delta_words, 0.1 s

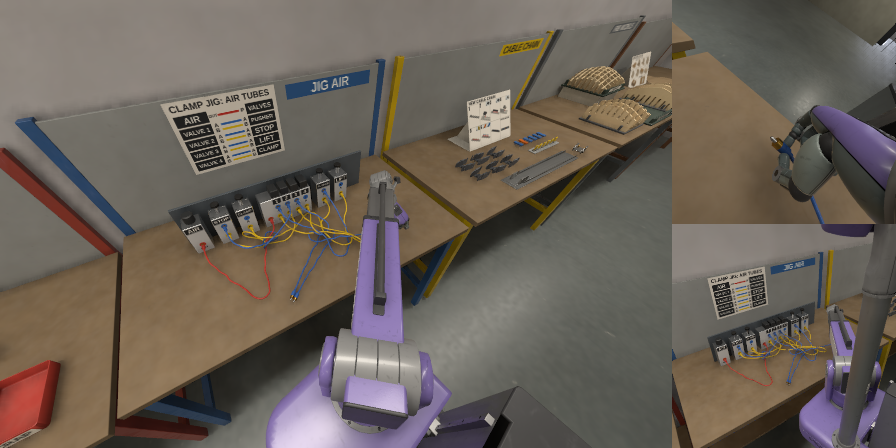R 253 745 689, 4 96 27, 66 18 -73, 0, tips 16 36 104, 19 58 104, 7 32 70, -8 29 64, -17 31 56. Base. Camera 838, 0 73 68, 100 0 0

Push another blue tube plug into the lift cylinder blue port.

R left 1 up 1 tipaway 0t503517488i504485489m500500500r500500498l501500501 B495476499
